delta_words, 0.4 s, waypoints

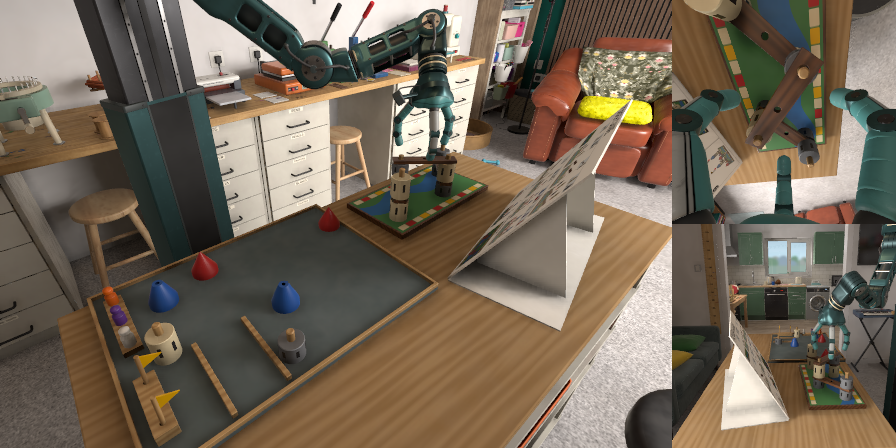R 205 324 820, 0 100 0, -1 0 100, 105, tips 0 -59 152, 54 31 153, -54 31 153. Base. Camera 470, -1 56 83, 100 2 0

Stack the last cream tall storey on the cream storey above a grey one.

R open 42t500475500i519511499m480511499
